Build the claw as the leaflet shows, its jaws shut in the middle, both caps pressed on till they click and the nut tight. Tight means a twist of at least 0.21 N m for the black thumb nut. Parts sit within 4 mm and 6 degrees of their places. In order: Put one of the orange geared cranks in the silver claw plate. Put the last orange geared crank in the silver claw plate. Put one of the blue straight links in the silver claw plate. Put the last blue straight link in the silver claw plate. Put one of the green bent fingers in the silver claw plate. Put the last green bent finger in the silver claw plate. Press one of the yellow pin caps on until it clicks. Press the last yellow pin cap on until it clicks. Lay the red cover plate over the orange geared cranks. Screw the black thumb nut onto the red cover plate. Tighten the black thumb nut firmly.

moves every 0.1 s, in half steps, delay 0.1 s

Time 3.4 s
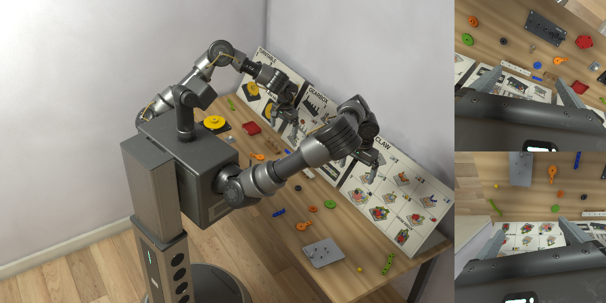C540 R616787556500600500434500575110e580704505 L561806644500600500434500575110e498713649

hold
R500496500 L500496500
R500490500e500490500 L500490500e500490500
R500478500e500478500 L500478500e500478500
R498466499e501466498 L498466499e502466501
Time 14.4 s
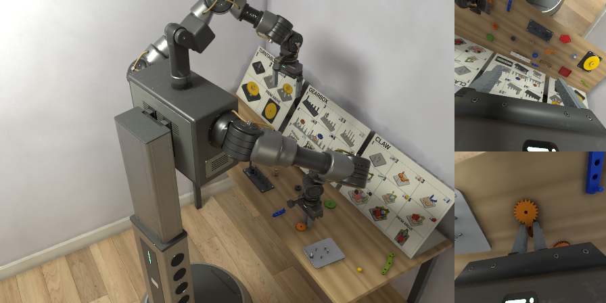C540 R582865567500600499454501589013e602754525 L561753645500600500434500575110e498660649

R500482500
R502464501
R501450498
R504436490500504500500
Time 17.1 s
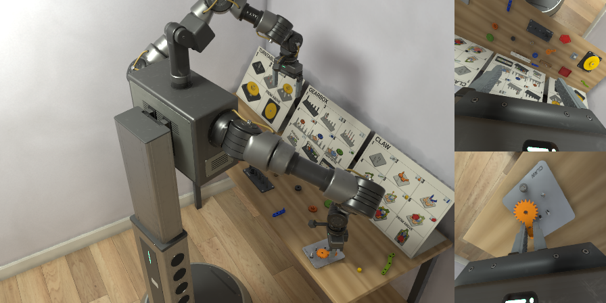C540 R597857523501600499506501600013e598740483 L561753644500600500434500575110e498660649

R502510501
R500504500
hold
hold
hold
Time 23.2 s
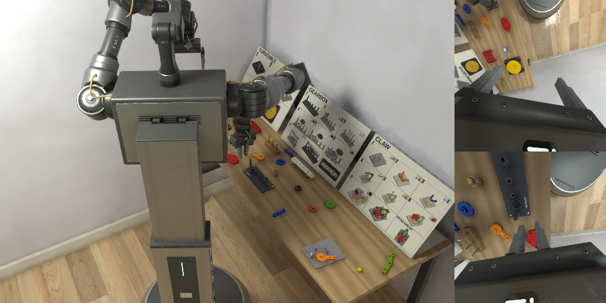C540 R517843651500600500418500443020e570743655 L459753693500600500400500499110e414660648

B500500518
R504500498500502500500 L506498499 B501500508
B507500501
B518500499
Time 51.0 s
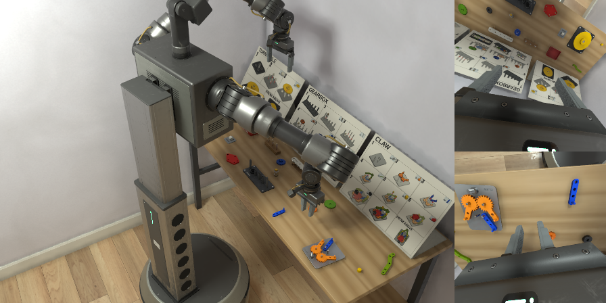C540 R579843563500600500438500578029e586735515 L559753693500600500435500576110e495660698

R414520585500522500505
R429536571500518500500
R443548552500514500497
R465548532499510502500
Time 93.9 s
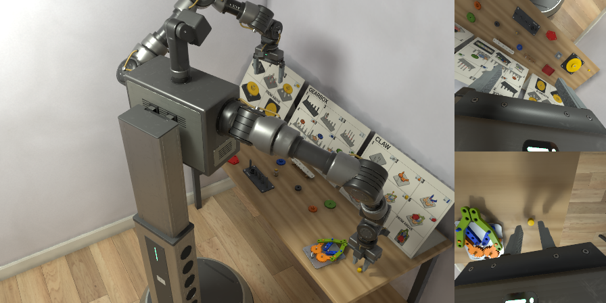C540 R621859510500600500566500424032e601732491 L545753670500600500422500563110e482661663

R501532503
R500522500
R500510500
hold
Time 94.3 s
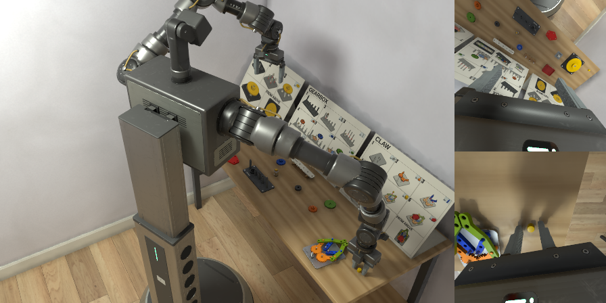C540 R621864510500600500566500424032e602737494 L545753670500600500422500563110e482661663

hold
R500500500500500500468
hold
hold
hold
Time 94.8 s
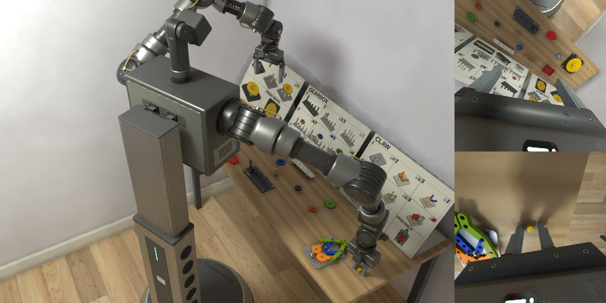C540 R621865510500600500566500424022e602737495 L545753670500600500422500563110e482661663

hold
hold
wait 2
R500490500
R500480500
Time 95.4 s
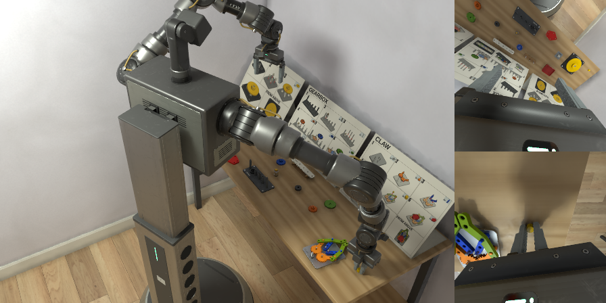C540 R621864510500600500566500424015e602737495 L545753670500600500422500563110e482661663

R499464502500498500500
R494450506500492500500
R488440516500476500500
R478440526500456500500
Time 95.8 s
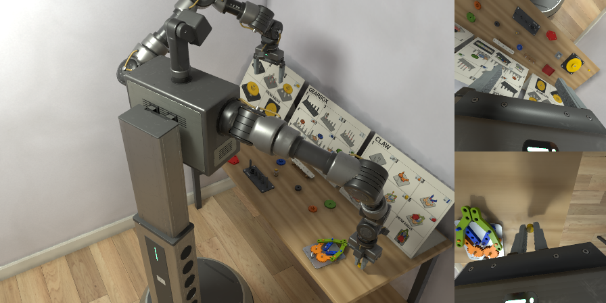C540 R621856511500600500569500427015e601732491 L545753670500600500422500563110e482661663

R468454539500432500500
R459470550500414500500
R454496556499408502500
R457514556499410502500
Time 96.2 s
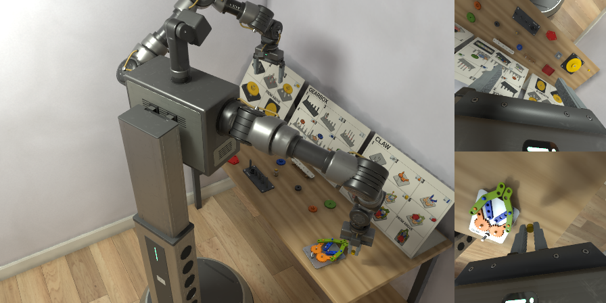C540 R614848519501600500595499469015e599727487 L545753670500600500422500563110e482661663

R464528546500426500500
R475530532500448500500e516522531
R485526516500470500500e513516525
R495514508
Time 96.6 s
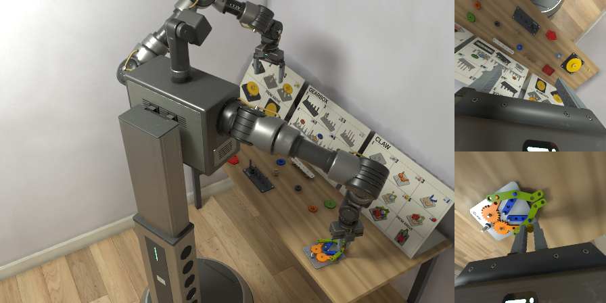C540 R608853528500600500599500516015e602731492 L545753670500600500422500563110e482661663

R497506501500496500500
hold
R500500500
hold
hold
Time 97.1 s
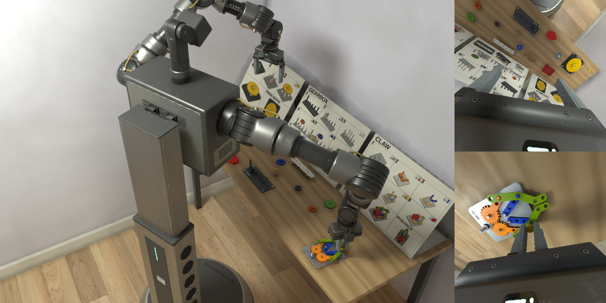C540 R607855528500600500598500519015e603732494 L545753670500600500422500563110e481661663

R502506501
R502510501
R500514500
R500514500
R500510500
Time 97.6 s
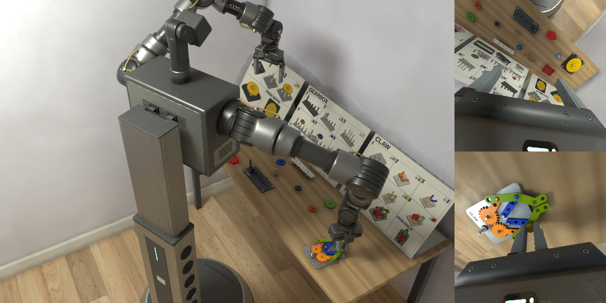C540 R607856528500600500598500519015e603734495 L545753670500600500422500563110e481661663

hold
hold
hold
R499500502
R501504503
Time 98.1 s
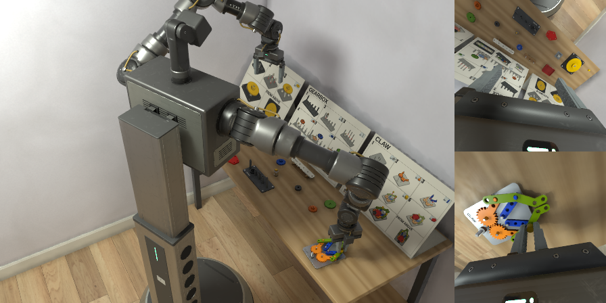C540 R608858528500600500598500519015e603734496 L545753670500600500422500563110e481661663

R501508503
R499510502
hold
R499506502
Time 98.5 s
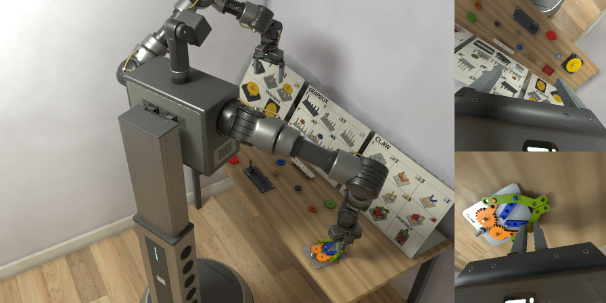C540 R608858528500600500598500519015e603735497 L545753670500600500422500563110e481661663

R499502502
R501498503
R501494503
R500492500
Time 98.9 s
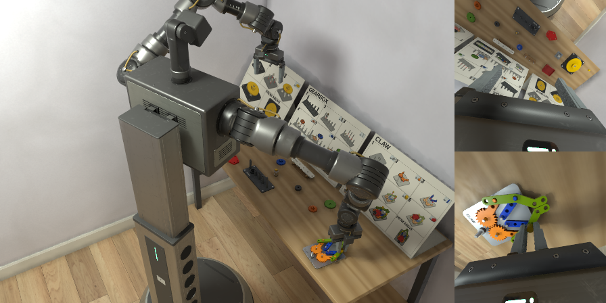C540 R608858529500600500598500519015e603735497 L545753670500600500422500563110e481661663

R500492500
hold
hold
hold
hold
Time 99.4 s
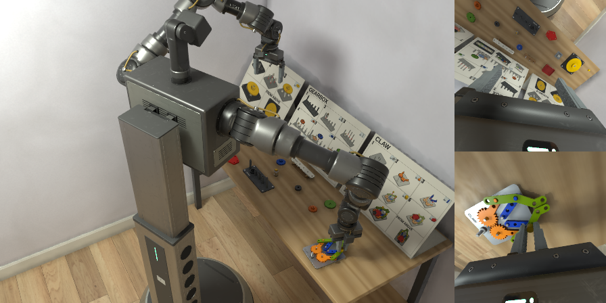C540 R608857529500600500598500519015e603734496 L545753670500600500422500563110e481661663

R500502500
R500504500
R500506500
R500506500500500500514
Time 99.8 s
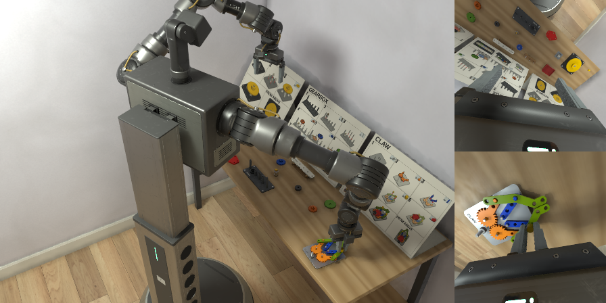C540 R608858529500600500598500519015e603734496 L545753670500600500422500563110e481661663

R499504502500500500509
hold
hold
hold
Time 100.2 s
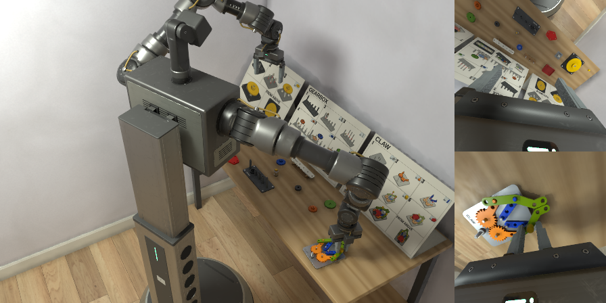C540 R608858529500600500598500519024e603735497 L545753670500600500422500563110e481661663

hold
R500492500
R501482498
R509464494
R516450489
R526444486
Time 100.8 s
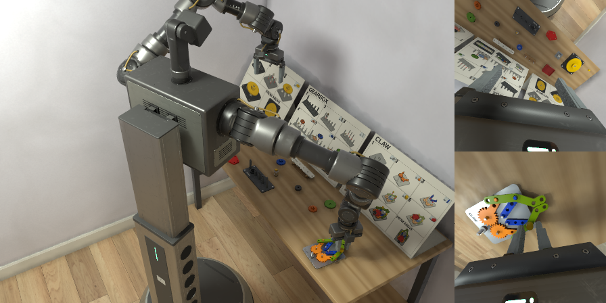C540 R608856528500600500598500519024e603733495 L545753670500600500422500563110e481661663

R532446483
R531458484
R524474489
R512488493
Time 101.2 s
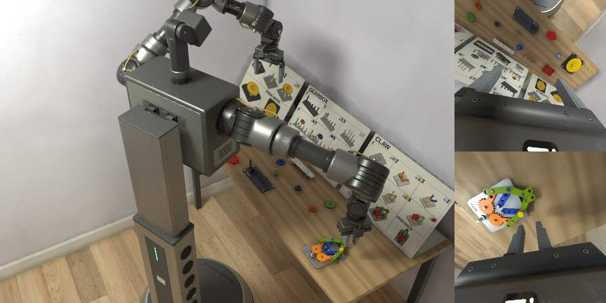C540 R613845525500600500598500519024e600727488 L545753670500600500422500563110e481661663

hold
hold
hold
B500500501
B500500505
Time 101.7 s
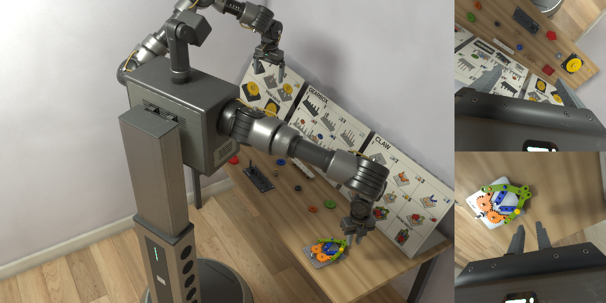C540 R616843524500600500598500519024e599726488 L545753670500600500422500563110e481661663

B500500512
B500500519
B500500526
L498500503 B500500532
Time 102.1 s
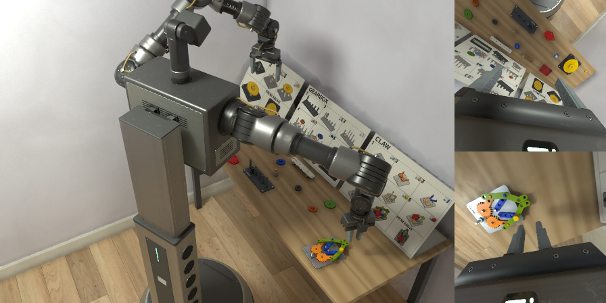C540 R617843531500600500597500523024e602726492 L541753673500600500419500559110e478661664

R501498503 B500500537
L497500501 B500500542
R499500502 L497500501 B500500548
R499500502 B500500554
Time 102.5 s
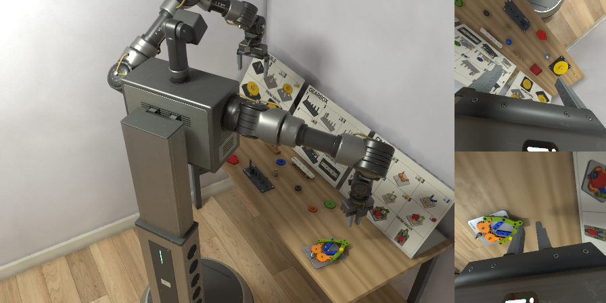C540 R621843550500600500594500535024e609726509 L527753682500600500413500549110e467661665

B500500558
B500500562
L497500501 B500500567
B500500571
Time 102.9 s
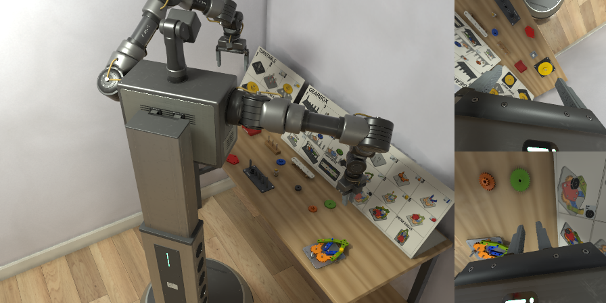C540 R621843580500600500586500551024e617726536 L505753693500600500405500532110e450661665

R499498502 B500500573
B500500576
B500500580
B500500582
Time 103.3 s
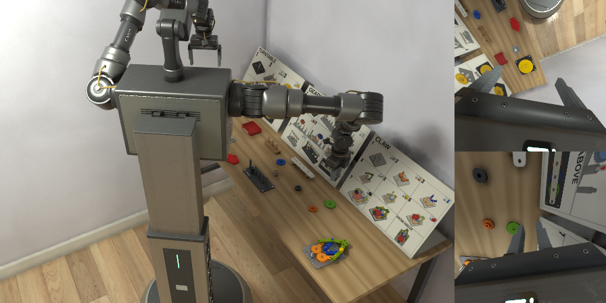C540 R614843617500600500572500569024e620726572 L475753700500600500401500510110e428661661

B500500582
B500500584
R498500499 L498498499 B500500585
B500500584
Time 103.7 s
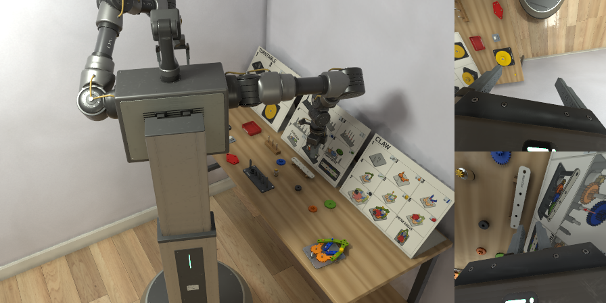C540 R596843655500600500552500585024e613726613 L441753700500600500401500485110e405661650

B500500583
B500500582
L499500497 B500500581
B500500580
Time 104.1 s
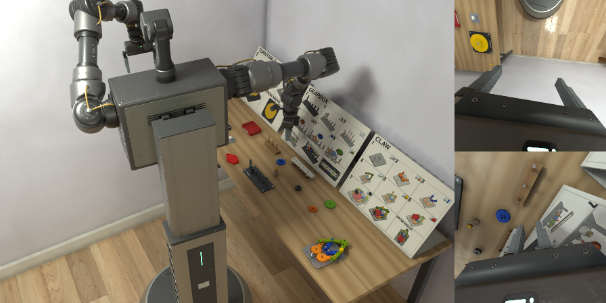C540 R573843683500600500532500595024e597726650 L411753693500600500407500463110e386661634

B500500577
B500500575
B500500571
B500500567
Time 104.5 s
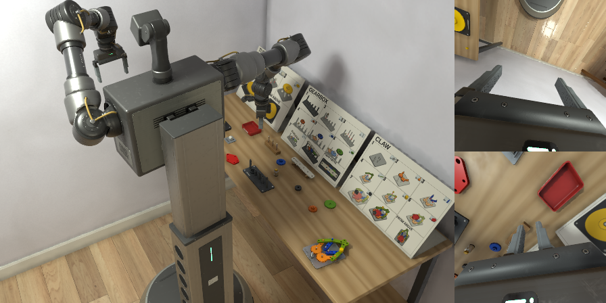C540 R542843706500600500509500600024e573726681 L383753678500600500418500442110e372661615

B500500562
R503500499 B500500558
L502500501 B500500552
B500500548
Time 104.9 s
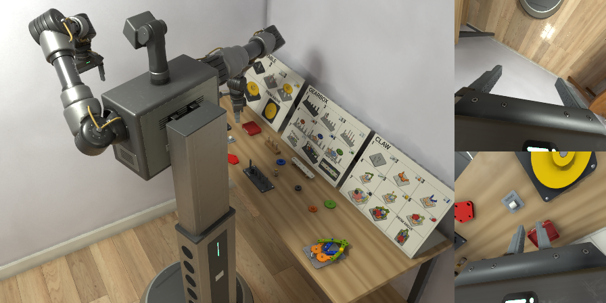C540 R510843721500600500487500599024e549726701 L361753659500600500433500426110e364661597

R501498498 B500500543
B500500537
B500500531
R503500499 B500500525
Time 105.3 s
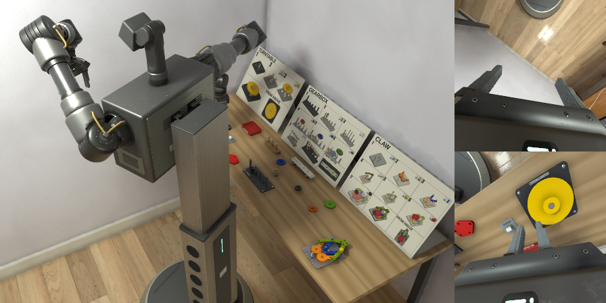C540 R492843726500600500476500597024e530726711 L351753647500600500442500419110e361661584

L502498501 B500500519
B500500513
R503500499 B500500507
L502500501 B505500502
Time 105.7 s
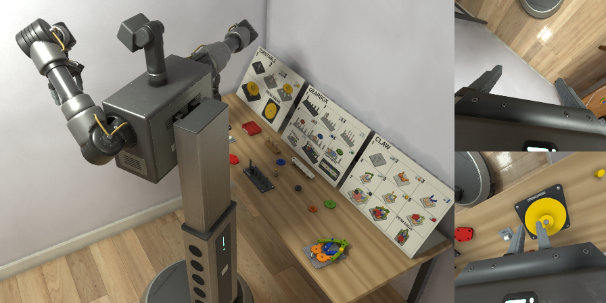C540 R482843728500600500470500595024e521726715 L346753640500600500447500415110e360661578

B518500500
B533500499
B545500499
B549500500
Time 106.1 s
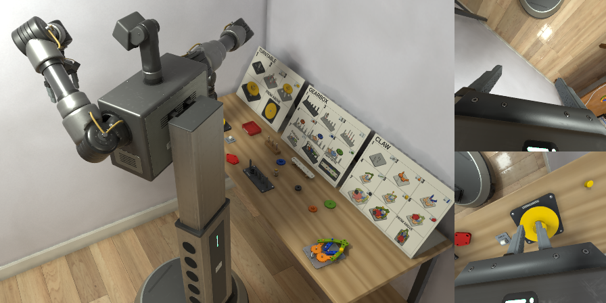C540 R475843732500600500470499595024e514726720 L339752645499600500447500415110e354661582

B547500500
B537500500
R508496495 B523500500
B508500503
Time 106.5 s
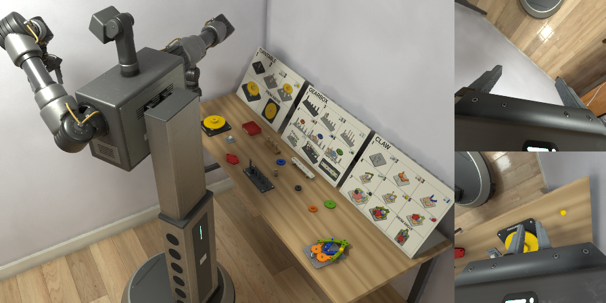C540 R457843743501600500469501595024e498726730 L321754656500600499447500415110e337661592

B500500512
B499500521
B499500521
B500500511
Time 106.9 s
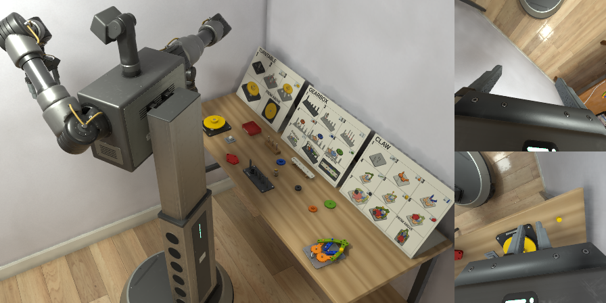C540 R452843743500600500466500594024e491726733 L320752651499600500451500413110e335661590

hold
hold
hold
hold
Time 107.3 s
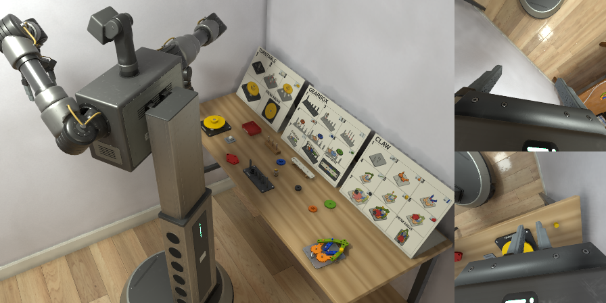C540 R449843744500600500464500593024e488726734 L318753650500600500452500412110e335661588

hold
hold
hold
hold
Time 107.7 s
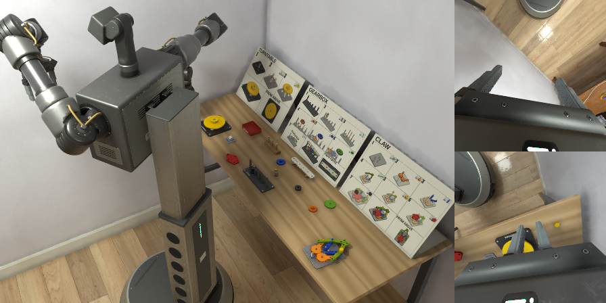C540 R449843744500600500465500593024e488726734 L318753650500600500452500412110e335661588

hold
hold
R504504509500500500506
R507508526
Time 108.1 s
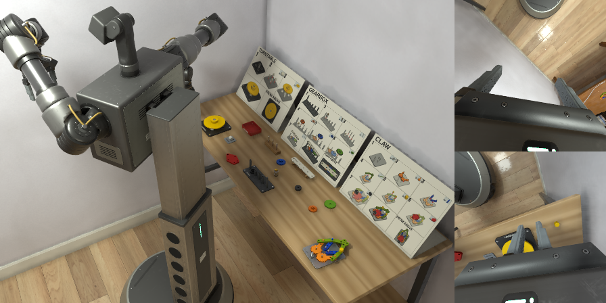C540 R449843744500600500465500593024e488726734 L318753650500600500452500413110e335661588

R514516549500502500500
R520524570
R523534579500504500500
R521540575
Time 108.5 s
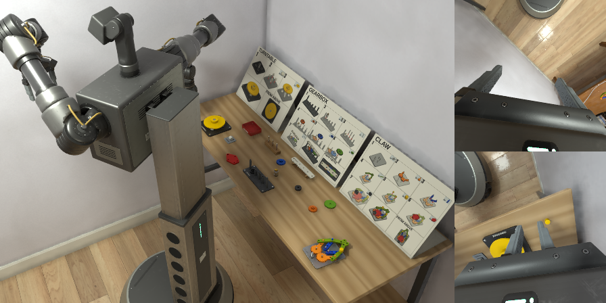C540 R452847755500600500466500594030e486728735 L318753650500600500452500412110e335661588

R517540556
R511534535501500498506
R505524515
R501512506502500501500
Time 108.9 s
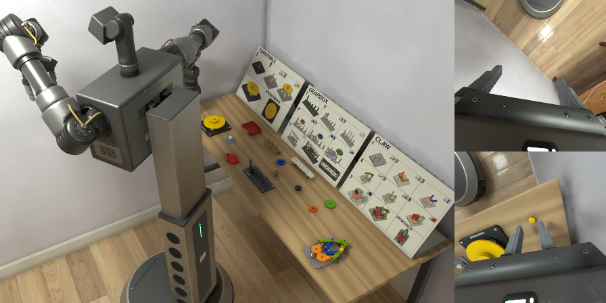C540 R455855765501600499467501594036e479734737 L318753650500600500452500413110e335661588

R500504500502500501497
hold
hold
hold
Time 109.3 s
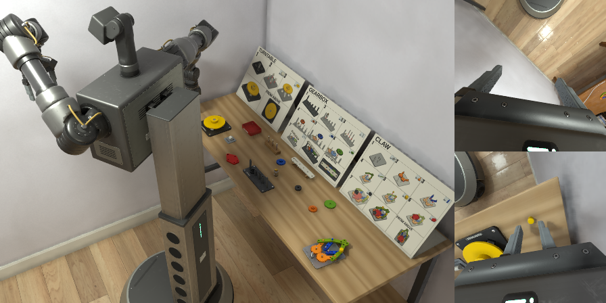C540 R456856766500600500467500594033e478735737 L318753650500600500452500412110e335661588

hold
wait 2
R500510500
R499520502
R497530501
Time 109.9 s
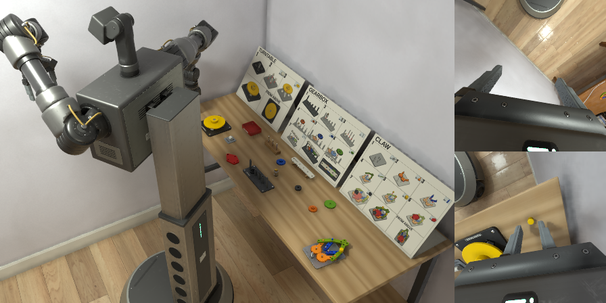C540 R455857766500600500467500594033e477735737 L318753650500600500452500412110e335661588

R499534502
R498532499
R500522500
hold
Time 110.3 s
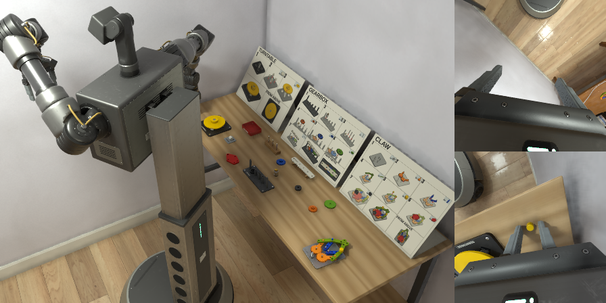C540 R455864766500600500467500594033e473740737 L318753650500600500452500412110e335661588

R501502498
R501500498
R500500500500500500468
hold
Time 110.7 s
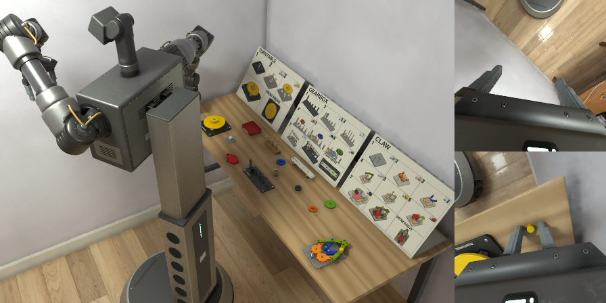C540 R455864766500600500467500594033e473741737 L318753650500600500452500412110e335661588

hold
hold
hold
hold
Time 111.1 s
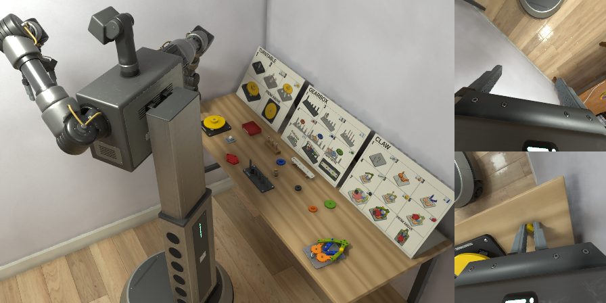C540 R455864766500600500467500594015e473741737 L318753650500600500452500412110e335661588

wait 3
R501492498
R501482498
R500466500
R498452499
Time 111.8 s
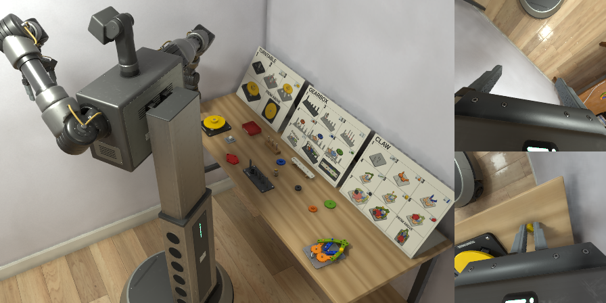C540 R455863766500600500467500594015e474740737 L318753650500600500452500412110e335661588

R498436492500498500500
R497426486500494500500
R494424480500490500500
R492430476498490499500
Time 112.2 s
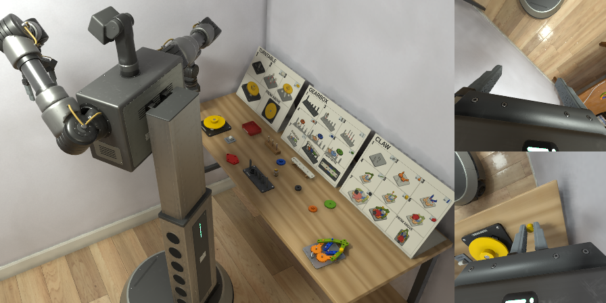C540 R455849764500600501464499593015e481732736 L318753650500600500452500412110e335661588

R492446479498490499500
R493464486
R495484492500496500500
hold
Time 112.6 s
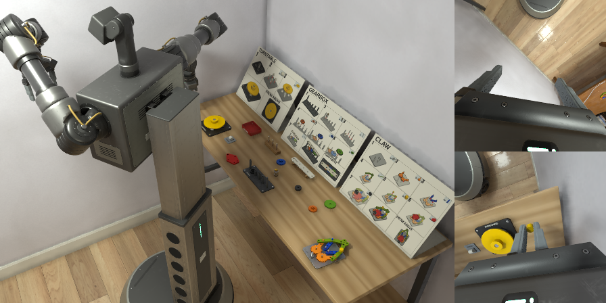C540 R453839760500600500459500591015e488725734 L318753650500600500452500412110e335661588

R501500498
hold
hold
B500500498
B500500494
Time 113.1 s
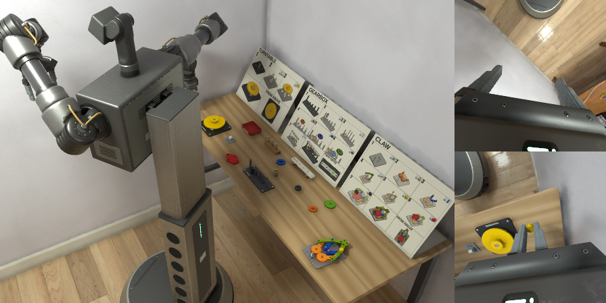C540 R453839760500600501458500591015e488725734 L318753650500600500452500413110e335661588

B500500487
B500500479
B500500471
R504500500 B500500465
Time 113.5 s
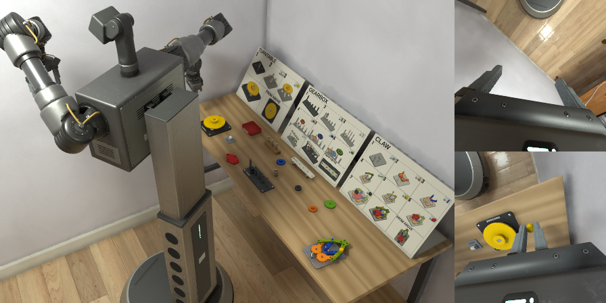C540 R462839759500600501463500593015e494725732 L321753655500600500447500415110e336661592

L503500502 B500500459
L502500501 B500500453
B500500447
B500500442
